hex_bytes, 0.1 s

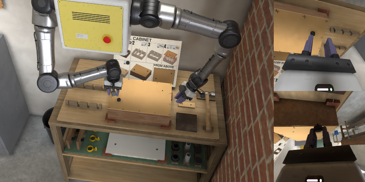R 308 1247 1126, -52 85 -12, 22 0 -97, 20. L -65 1188 1110, 0 100 0, -99 0 12, 36. Base. Camera 1416, 4 73 69, 100 -5 0

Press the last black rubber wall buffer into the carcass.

7CC77C80D7BE7F4793FFF8008008008008008009D0800800800
